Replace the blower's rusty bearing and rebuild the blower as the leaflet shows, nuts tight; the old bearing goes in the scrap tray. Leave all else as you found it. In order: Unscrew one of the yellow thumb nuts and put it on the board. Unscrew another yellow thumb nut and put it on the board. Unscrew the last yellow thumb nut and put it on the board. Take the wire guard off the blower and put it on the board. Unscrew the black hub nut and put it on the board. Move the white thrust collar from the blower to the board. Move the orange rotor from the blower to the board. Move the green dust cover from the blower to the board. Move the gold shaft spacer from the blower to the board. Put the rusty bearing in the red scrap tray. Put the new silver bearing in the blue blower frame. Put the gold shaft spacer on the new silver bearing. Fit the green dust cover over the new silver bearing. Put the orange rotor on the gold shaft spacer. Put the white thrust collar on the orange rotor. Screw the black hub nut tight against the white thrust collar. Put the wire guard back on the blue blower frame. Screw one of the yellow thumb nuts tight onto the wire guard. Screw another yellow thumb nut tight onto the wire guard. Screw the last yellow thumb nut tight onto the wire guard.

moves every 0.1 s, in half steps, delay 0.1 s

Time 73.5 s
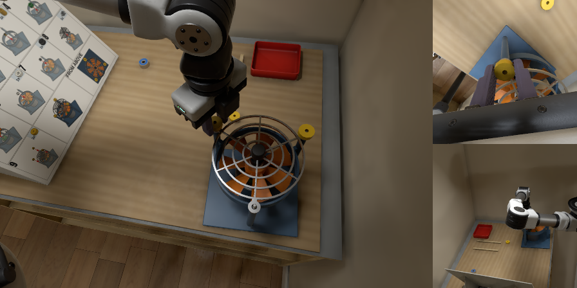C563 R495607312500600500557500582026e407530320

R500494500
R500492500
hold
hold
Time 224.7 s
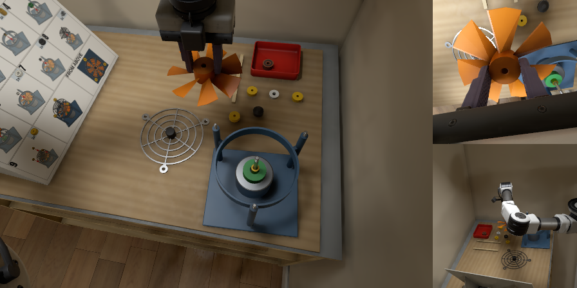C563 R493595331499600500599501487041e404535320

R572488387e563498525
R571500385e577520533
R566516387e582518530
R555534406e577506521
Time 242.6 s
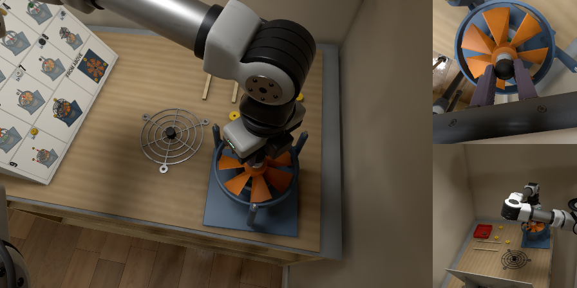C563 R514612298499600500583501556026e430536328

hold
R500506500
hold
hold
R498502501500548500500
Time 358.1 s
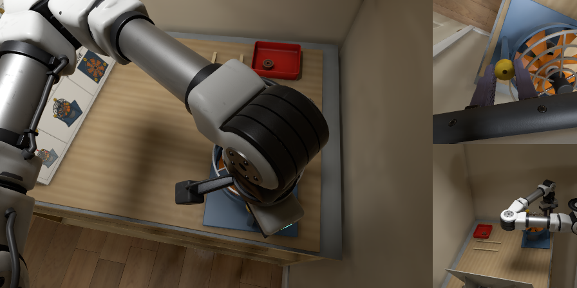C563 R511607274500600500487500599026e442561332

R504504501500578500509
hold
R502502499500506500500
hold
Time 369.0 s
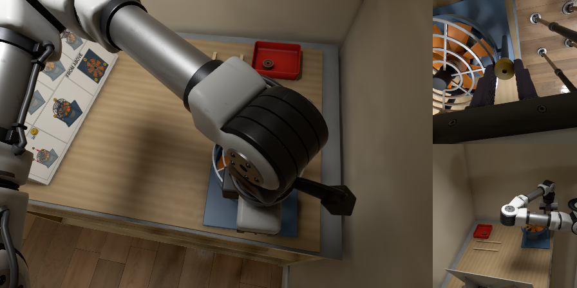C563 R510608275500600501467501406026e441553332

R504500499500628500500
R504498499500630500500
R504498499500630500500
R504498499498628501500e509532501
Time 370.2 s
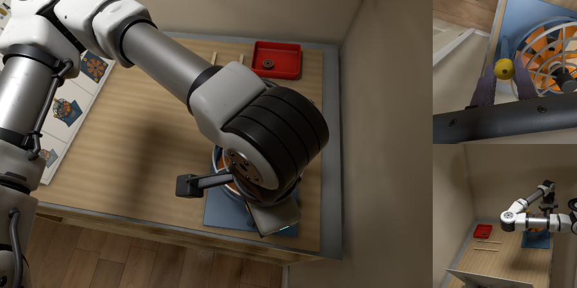C563 R511608274500600500487500599026e442560332

R500498500500578500509
hold
hold
hold
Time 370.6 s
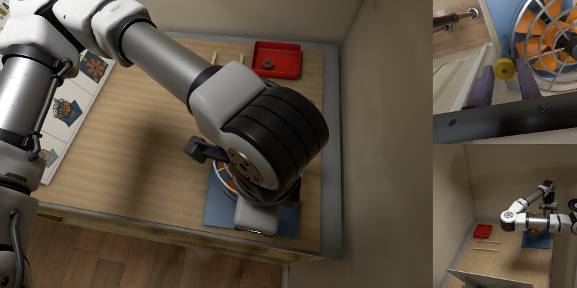C563 R511607274500600500521500598035e442561332

hold
R500502500500492500500
R500500500500452500500
R500500500500408500500
R500500500500382500500
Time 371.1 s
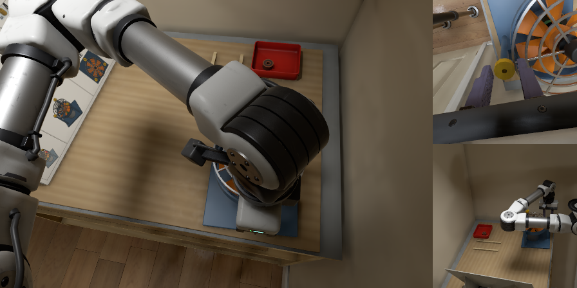C563 R511608274500600500500500600035e442559332

R499500498500376500500
R499500498500374500500e497476499
R500500500500374500500
R501500502500376500500
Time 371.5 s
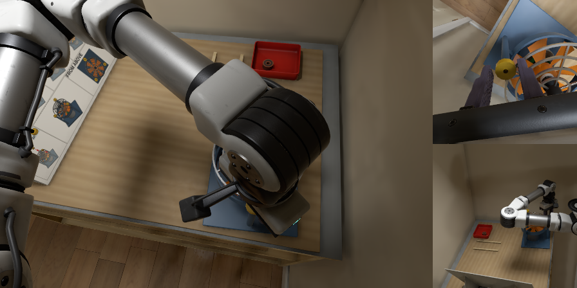C563 R511608274500600500424500564035e442553332

R501500502500376500500
R500498500499376498500
R500500500499376498500
R500500500499376498500
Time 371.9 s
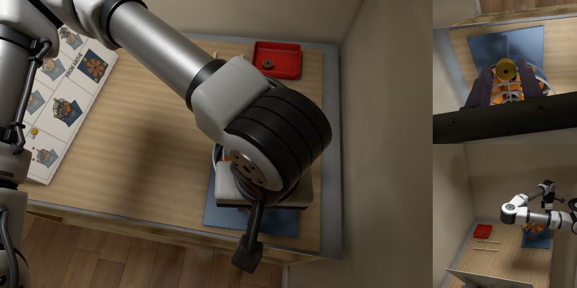C563 R511607274500600500401501483035e440546331

R500500500500374500500
R500498500500374500500
R500500500500376500500
R500500500499376498500
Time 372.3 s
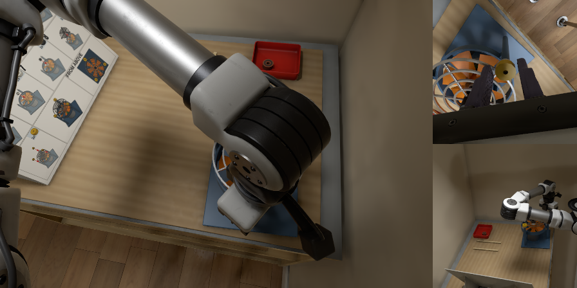C563 R511608275500600501459501409035e440538329

R500500500499376498500e496478493
R500500500500376500500e497504503
R500500500500376500500
R500500500500376500500e501504502
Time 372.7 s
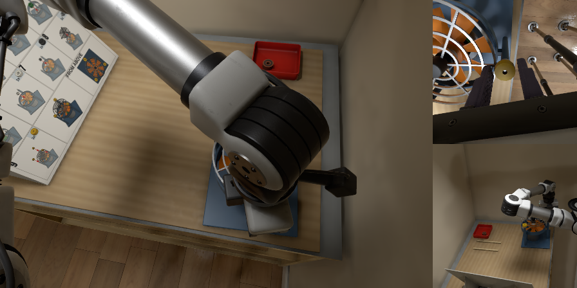C563 R511608274500600501534501406035e439535328

R499500498500376500500e501504502
R499500498500376500500e500498500
R500500500500376500500e500502500
R500500500500374500500e499496498
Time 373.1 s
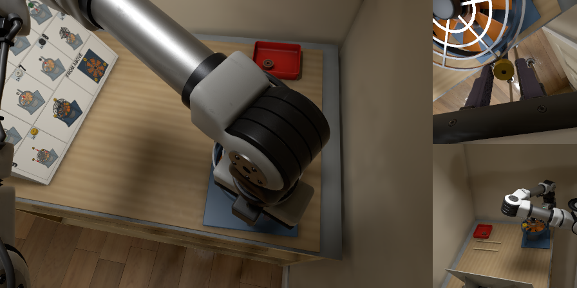C563 R511608274499600500594501465035e439535328

R500500500500382500465
R501500502500424500500
R500500500500470500500
R500500500500494500500
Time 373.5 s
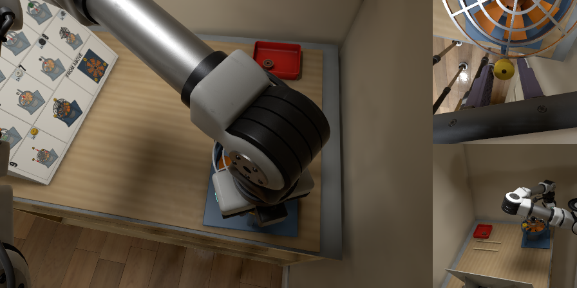C563 R511608274500600500595500530034e439532327

hold
hold
hold
hold
R503500501500550500500
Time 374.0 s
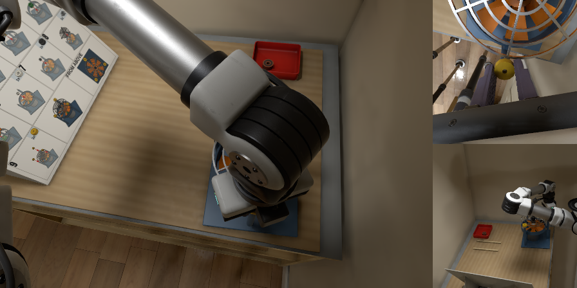C563 R511608274499600500595501531026e439532327

R503500501500598500500e503538514
R503500501500624500500
R503500501500626500500
R503500501499626498500
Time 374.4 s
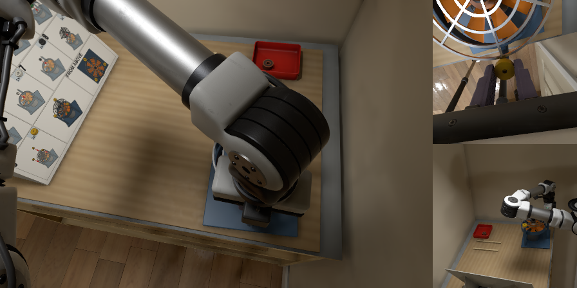C563 R511608274499600500586501449026e440539329

R503498501500626500500e504544511
R503498501500626500500
R504498501500626500500
R504498501500626500500
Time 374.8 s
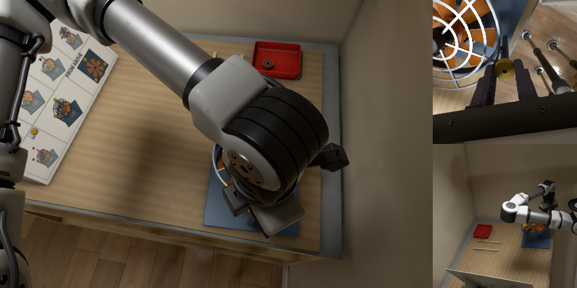C563 R510608274499600501527501404026e440547331

R504498501500628500500
R504498501499628498500
R504500499500626500500
R504500499498626501500e509536503
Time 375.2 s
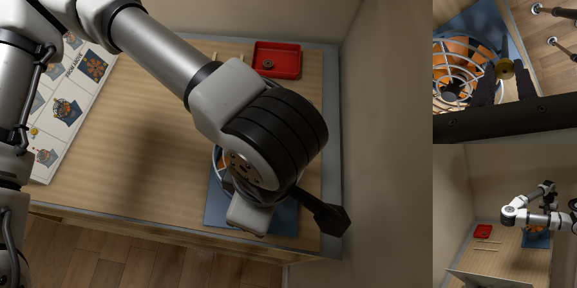C563 R511608275500600501443501418026e441553332

R504498499498626501500
R504498499498626501500
R504498499498626501500
R504498499498628501500
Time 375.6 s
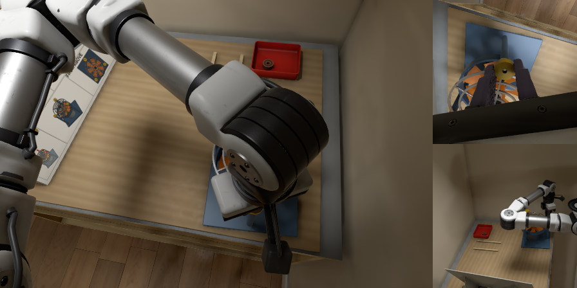C563 R511608275500600501401500490026e442559332

R502498499498628501500e504508499
R502498499498626501500e498494501
R502498499500626500500
R502498499500626500500
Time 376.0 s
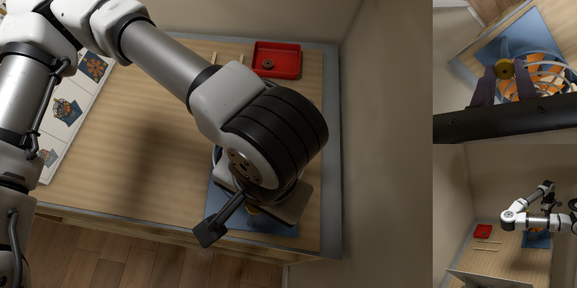C563 R511608275500600500437500577026e442560332

R502498499500626500500e503512501
R502498499500626500500e501484497
R502498499500618500515
R502498499500576500509
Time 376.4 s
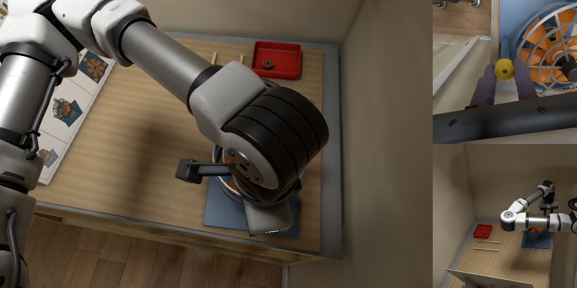C563 R511608274500600500507500600026e442560332

R500498500500532500500
hold
hold
hold
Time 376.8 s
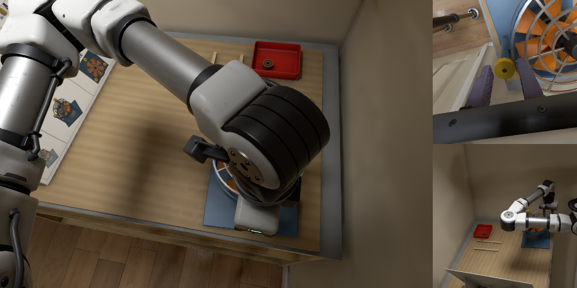C563 R511607274500600500521500598035e442561332

R500500500500492500500
R500500500500452500500
R500500500500406500500
R500500500500380500500
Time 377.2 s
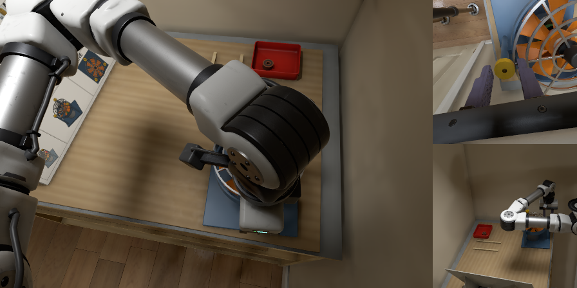C563 R511608274500600500489500599035e442558332

R500500500500376500500
R500500500500376500500
R500500500500376500500
R500500500500376500500
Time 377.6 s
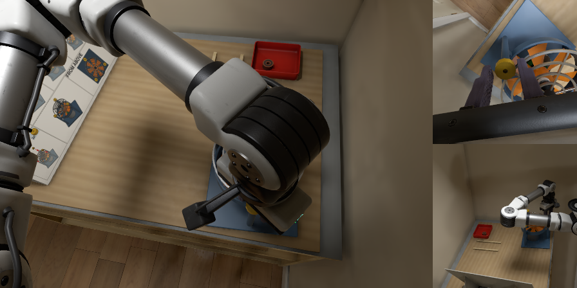C563 R511608274500600500417500556035e441552332

R500500500500374500500
R500500500500374500500e498470494
R500500500499376498500
R500500500499376498500
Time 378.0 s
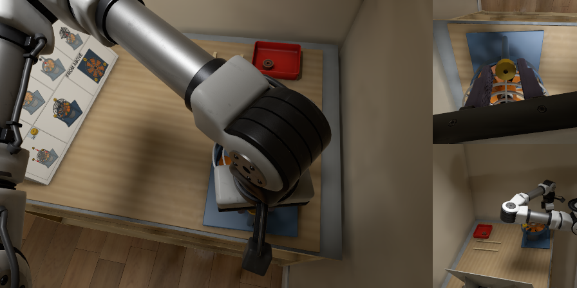C563 R511608274500600500404500472035e440545330

R501498502500376500500
R502498499500376500500
R500500500500376500500
R500500500500376500500e496472493
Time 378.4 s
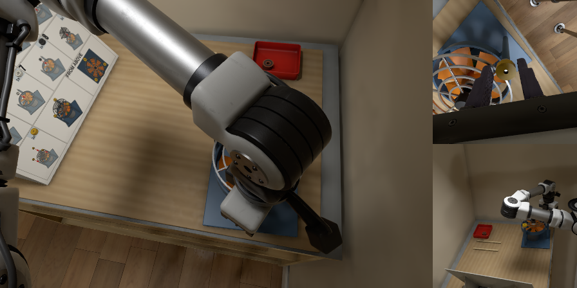C563 R511608275500600501470501405035e440537328

R500498500499374498500e496502501
R500500500499374498500
R500502500500376500500e502500499
R500500500500376500500e504502499
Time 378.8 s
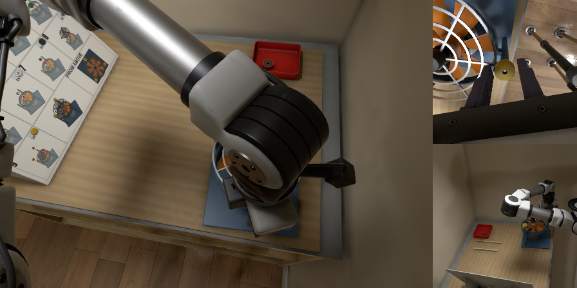C563 R511608275500600501544501410035e439535328

R502500499500376500500
R500500500500376500500e501506502
R500500500500376500500e501504502
R500502500500376500500
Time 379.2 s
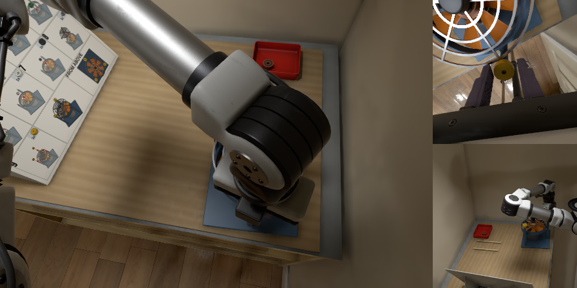C563 R511608274500600500599500487035e439536328

R498500501500382500465e499478492
R500500500500424500500
R500500500500468500500
hold
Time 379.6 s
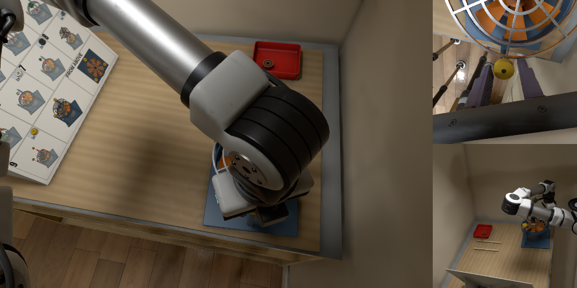C563 R511608274499600500595501532028e439533327

hold
hold
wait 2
R502500499499548498500e502524506
R502500499500594500500
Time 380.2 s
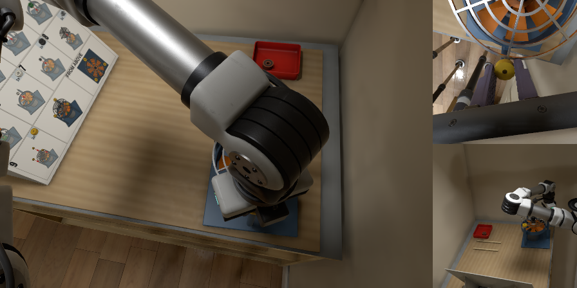C563 R511608274499600500595501530026e439534327

R502500499500620500500
R502500499500622500500
R502500499500622500500e506542511
R504498499500622500500
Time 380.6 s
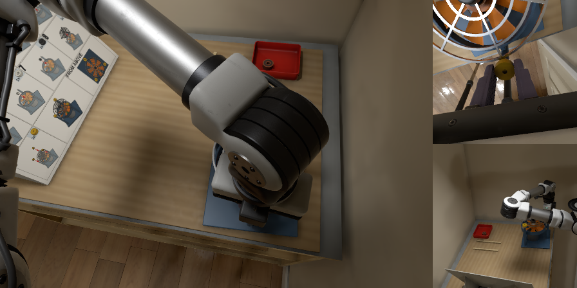C563 R511608274499600501588501452026e440542330

R504498499500622500500
R504498499500622500500
R504498499500622500500e508536506
R504498499500622500500
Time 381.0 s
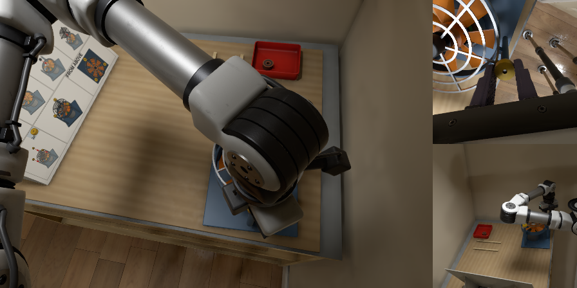C563 R511608274500600501522501403026e441549331

R504498499500622500500
R504498499498622501500
R504498499498622501500
R504498499498620501500e506534504
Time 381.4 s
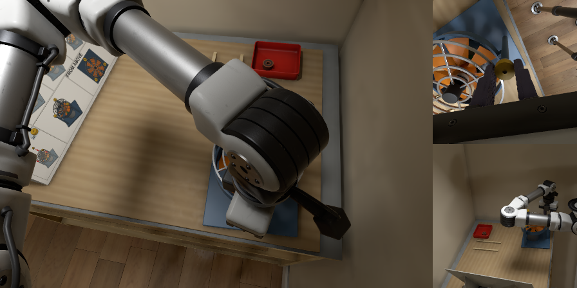C563 R511608275500600501442501419026e442555332

R504498499498620501500
R504498499498622501500
R504498499498622501500
R504498499500622500500
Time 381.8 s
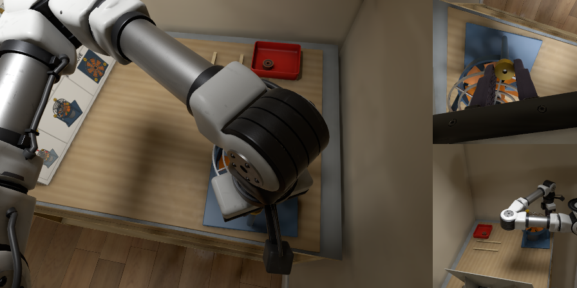C563 R511608275500600501401500489026e443560332

R504498499500622500500e500488500
R504498499500622500500
R502498499500622500500
R502498499500622500500
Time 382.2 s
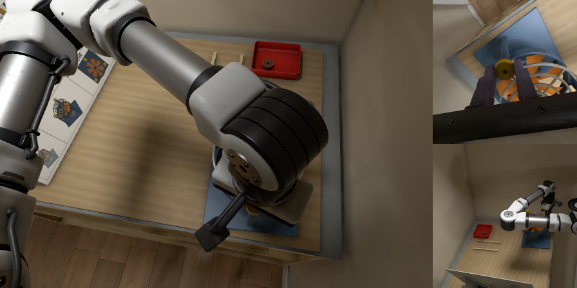C563 R511608274500600500425500566026e442561332

R502498499500622500500e500496500
R502500499500614500500e499480498
R502500499500576500500
R502500499500536500500
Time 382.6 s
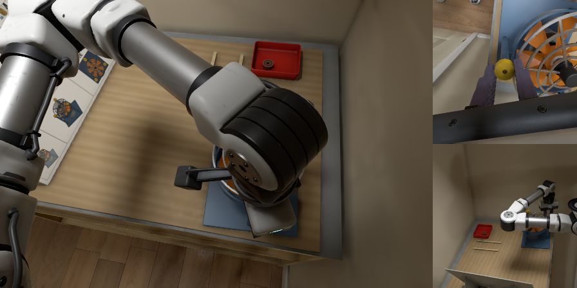C563 R511608274500600500493500600026e442559332

hold
hold
R502500499500504500518
hold
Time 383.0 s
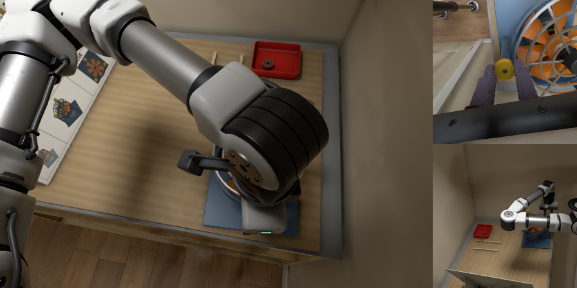C563 R511608274500600500500500600026e442560332

hold
hold
hold
hold
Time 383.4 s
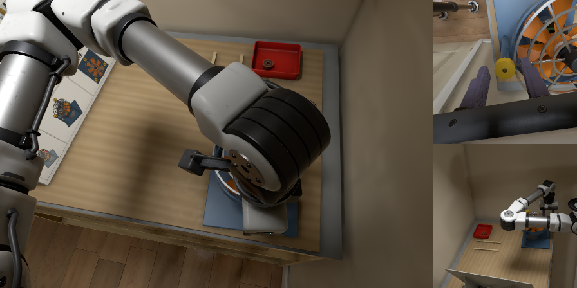C563 R511608274500600500502500600044e443560332

R500496500500500500516
R497480503500494500500
R492462509500488500500
R473454534500472500500
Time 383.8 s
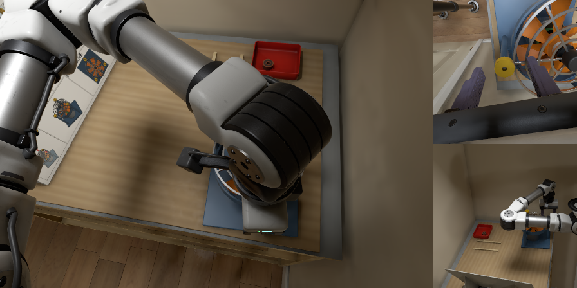C563 R511604275500600500498500600060e441558332

R451458561500454500500e405474494
R429468585500440500500e360452479
R419476597500432500500e343458466
R412480603500428500500
